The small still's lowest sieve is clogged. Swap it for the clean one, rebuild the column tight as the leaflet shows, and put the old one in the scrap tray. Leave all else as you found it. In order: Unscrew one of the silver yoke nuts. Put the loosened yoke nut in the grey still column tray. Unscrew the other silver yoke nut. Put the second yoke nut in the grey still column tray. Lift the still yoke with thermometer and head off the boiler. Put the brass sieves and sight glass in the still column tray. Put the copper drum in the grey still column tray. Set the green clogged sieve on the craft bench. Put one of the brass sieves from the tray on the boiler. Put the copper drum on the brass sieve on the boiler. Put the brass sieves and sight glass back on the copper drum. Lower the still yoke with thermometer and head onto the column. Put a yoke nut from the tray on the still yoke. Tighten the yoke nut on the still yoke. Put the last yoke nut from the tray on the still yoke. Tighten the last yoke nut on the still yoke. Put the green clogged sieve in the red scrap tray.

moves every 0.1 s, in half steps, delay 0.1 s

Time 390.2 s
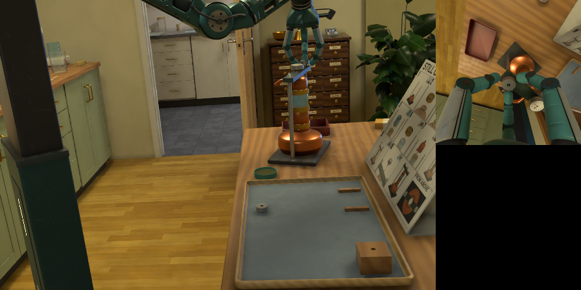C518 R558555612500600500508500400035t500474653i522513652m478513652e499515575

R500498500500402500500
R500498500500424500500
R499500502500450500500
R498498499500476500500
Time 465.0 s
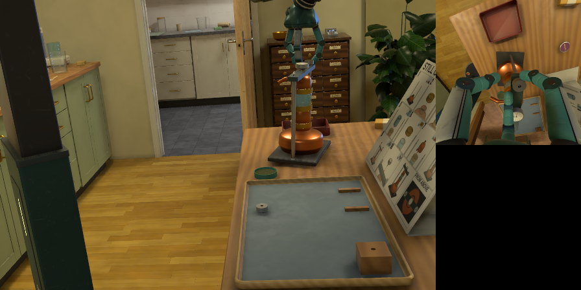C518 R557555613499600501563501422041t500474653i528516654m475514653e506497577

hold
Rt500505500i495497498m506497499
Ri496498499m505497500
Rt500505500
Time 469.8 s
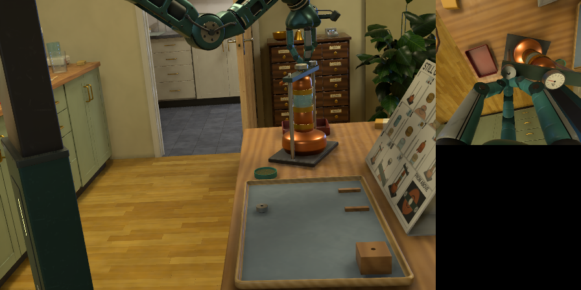C518 R558555612501600500421501439000t500494652i507504652m495503652e489526578

R498470499
R499466497
R500470496499500502500
hold
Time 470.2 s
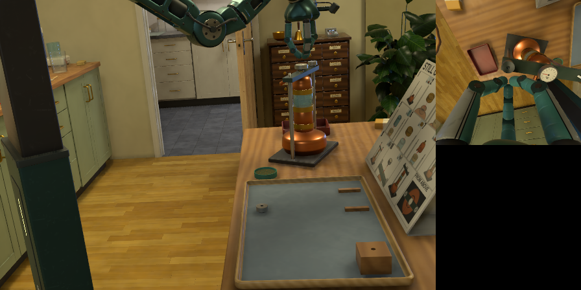C518 R558548612501600500421501438006t500489653i510506652m490506653e491523578

hold
hold
R500500500
R500496496t500495500i504502500m496502500
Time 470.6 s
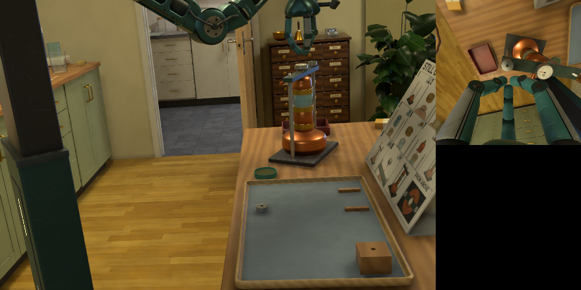C518 R558547612500600500421500438006t500489653i510506652m490506653e491523578

R498490484t500490500i509505500m491505500
R497486468t500485500i513508500m487508500
R492488450500502500500t500485500i513508500m487508500
R486492433500504500500
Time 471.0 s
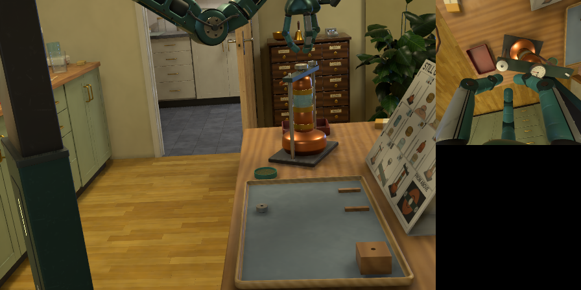C518 R557545606500600500421500439033t500474653i521512652m479512652e492524575

R482498417500506500500
R480500408500508500500
R480500403499508502500
R481500406499506502500
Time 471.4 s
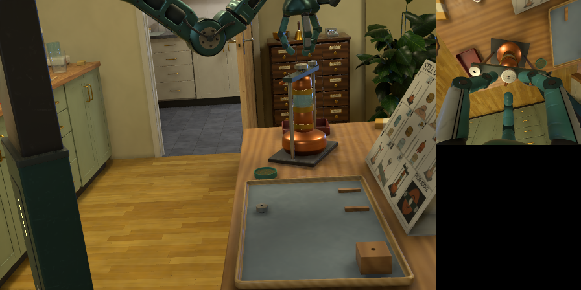C518 R553545587501600500418501443044t500470653i526515652m474515653e489530566

R481502406499506502500
R483504407500506500500
R480506408500508500500
R478512411
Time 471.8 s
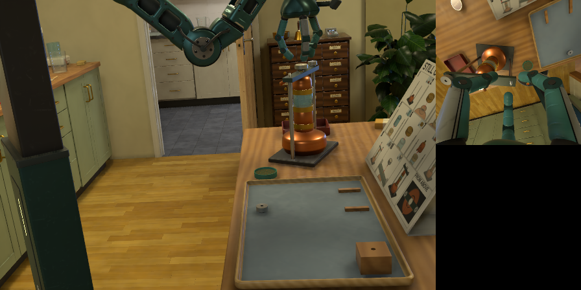C518 R548546566501600501415501448044t500469653i526515652m474515653e487534555

R477522415499504502500
R475536419
R472546426
R468554429
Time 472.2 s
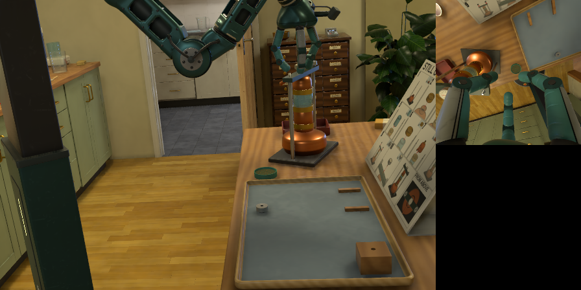C518 R543554549500600501414500448044t500469653i526515652m474515653e480539546

R465558432498498499500
R465558432
R465554432500498500500
R466554430
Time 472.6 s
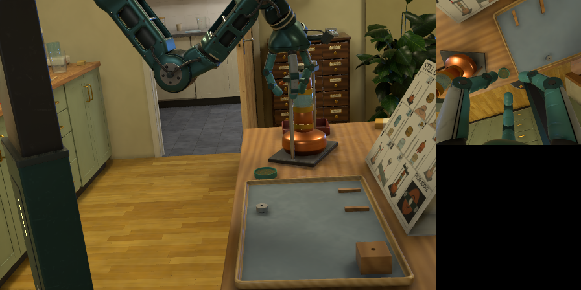C518 R536564536501600500415501447044t500469653i526515652m474515653e470545541

R467554428
R466554425499498502500
R466554425
R465554427
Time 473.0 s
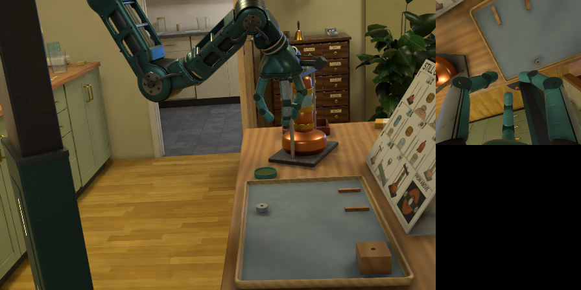C518 R529575521500600501416500446044t500469653i526515652m474515653e462549536

R465556432
R465556436498498499500
R463562442498496499500
R462568448500494500500
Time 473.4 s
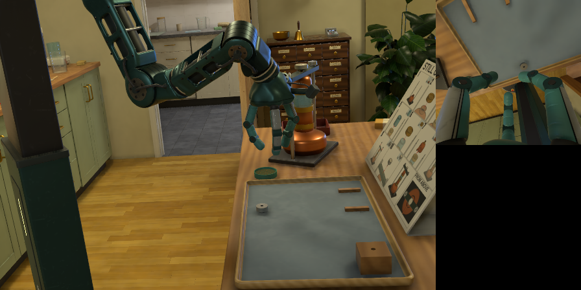C518 R522587507500600500416500445044t500469653i526515652m474515653e455550533

R461574456500492500500
R468572468
R480570482498496499500
R490560493
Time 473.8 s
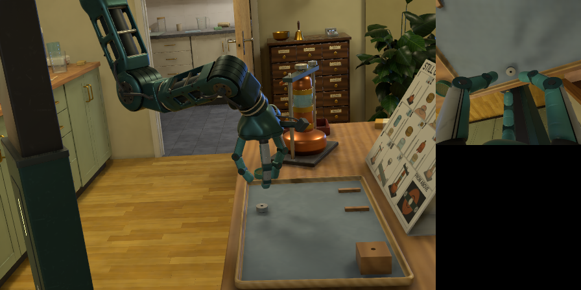C518 R515604500500600500419501441044t500469653i526515652m474515653e451552532

R496548498
R500530500
R500514500
hold
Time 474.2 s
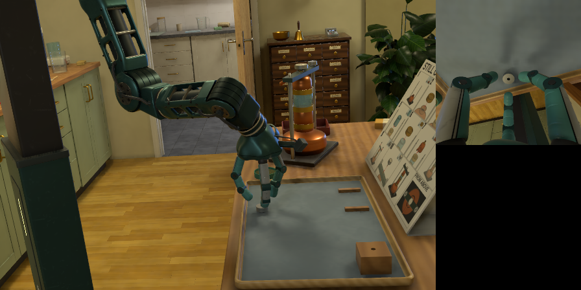C518 R515610500500600500419500441044t500469653i526515652m474515653e450552533

hold
hold
R499504502t500501500m501499500
R499508502t500505498i495497498m506497498
R499514502t500503500i498499500m502499500
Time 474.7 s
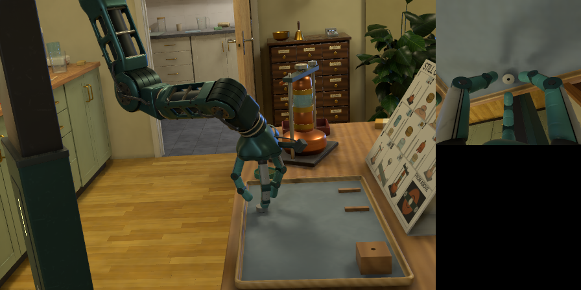C518 R515610500500600500419500441043t500470653i526515652m475515653e450552533

R500516500t500503499i496498499m504498499
R500520500t500507498i492495497m508495497
R500520500t500500501i500500501m499500501
R500516500t500498501m497502501
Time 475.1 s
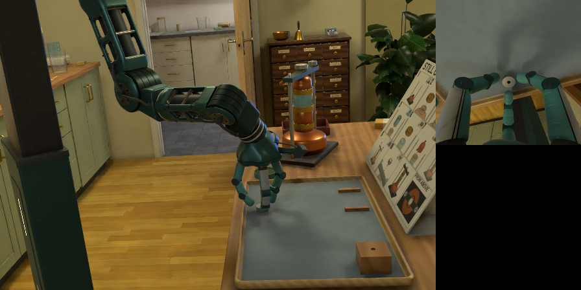C518 R515614500500600500419500441028t500477651i519511650m481511650e450552533

R500510500
hold
R500504500i502501501
hold
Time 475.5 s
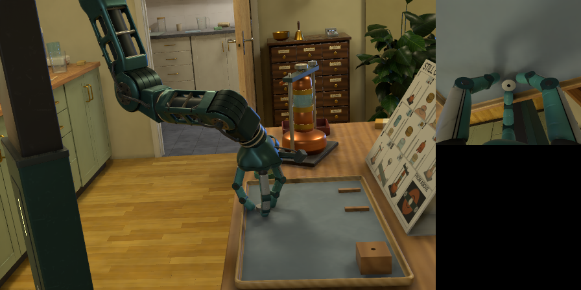C518 R515615500501600500419500441035t500473652i522513652m477513652e450552533

Ri503502501m498501501
Rt500502501i499500501m501500501
Rt500504501i497498501m503498501
Rt500505500
Rt500506500i495497500m504497500
Rt500506500i495497500m505497500
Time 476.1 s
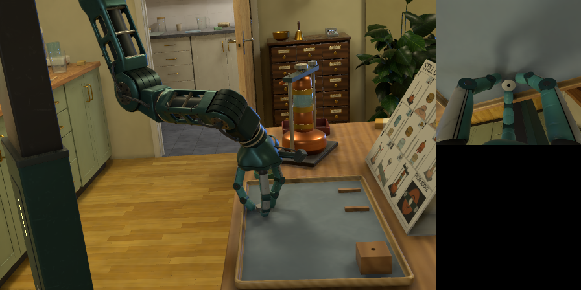C518 R515615500501600500419500441029t500478653i520511653m480512653e450552533

Rt500505500i495497500m505497500
Rt500506500i495497500m505497500
Rt500504498i496498498m504498498
Rt500508496i490494495m510494495
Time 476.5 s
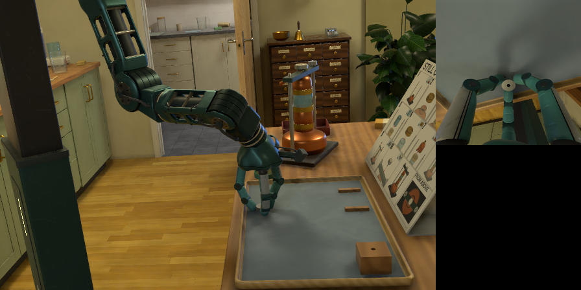C518 R515615500501600500419500441022t500482654i517510653m482510653e450552533

Rt500512493i484491490m516491491
Rt500513493i483490490m517490490
Rm516491491
Rt500512494i484491491
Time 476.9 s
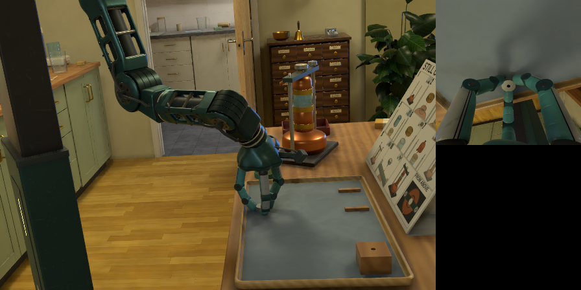C518 R515615500501600500419500441020t500483652i516509652m483510652e450552533

R499500502
R499490502
R502472501
R504450502
R507434503
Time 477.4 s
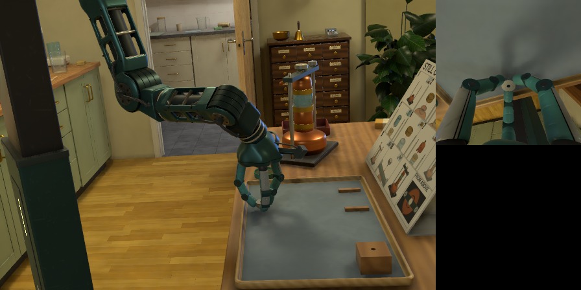C518 R515608501501600500419500441020t500483652i516509652m483510652e450552533

R516424509
R527418514
R542420523
R554424531
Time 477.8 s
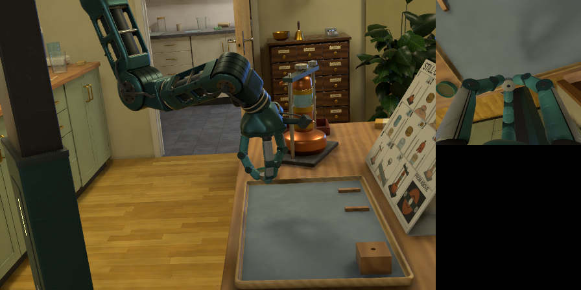C518 R522592504501600500419500441020t500483652i516509652m483510652e454551532

R558428537
R557428539
R557428539
R557428539
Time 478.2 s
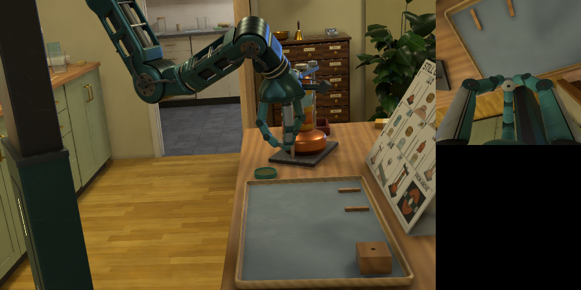C518 R534577512500600500419500442020t500483652i516509652m483510652e465546531

R554432542
R551434547502498501500
R550438555500492500500
R546442563500484500500
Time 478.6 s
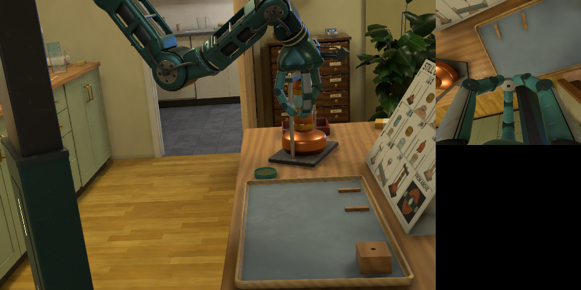C518 R543565521500600500420500440020t500483652i516509652m483510652e476540532

R542450572500476500500
R539454579501474498500
R536460582501474498500
R536460582500474500500
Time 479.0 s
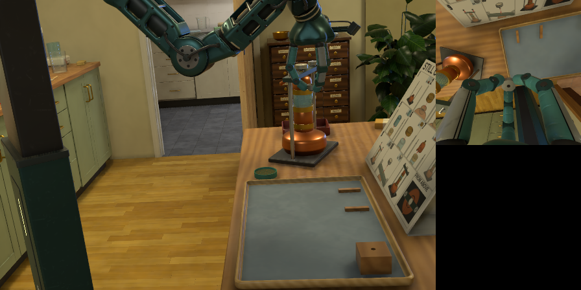C518 R552555537501600500432500427020t500483652i516509652m483510652e486533537

R536462580502472501500
R538466576502472501500
R532474569501470498500
R525480562501470498500
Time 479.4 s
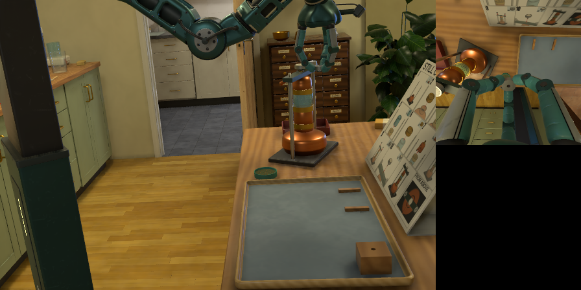C518 R559548553500600500448500414020t500483652i516509652m483510652e494525544

R517486554501468498500
R513492550500466500500
R507496547500464500500
R507498547500464500500
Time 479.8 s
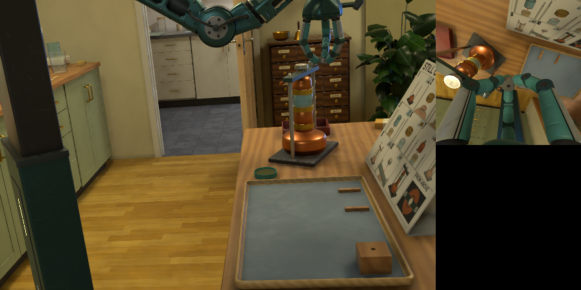C518 R562546563500600500471500404020t500483652i516509652m483510652e499520549

R506500545501466498500
R507500543503466499500
R508500541502466501500
R508500541500466500500
